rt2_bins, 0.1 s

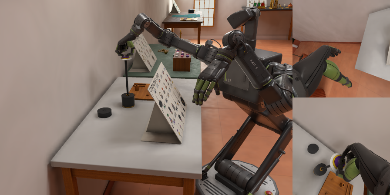R 496 -459 300, 1 0 -100, 76 -65 0, 9, tips 17 30 106, 18 63 107, 6 45 63, -10 42 56, -22 42 51. L 549 215 296, 0 0 -100, -100 0 0, 96, tips 15 12 123, 21 -106 124, 4 -106 125, -13 -107 122, -28 -104 102. Base. Camera 1267 873 708, -51 -76 -40, -82 57 -3

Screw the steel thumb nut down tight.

0 128 128 129 128 127 115 255 128 126 129 127 131 129 128 128 128 128 128 128 128 128 128 128 128 128 128 128 128 0 128 128 128 128 128 128 128 128 128 128 128 128 128 128 128 128 128 128
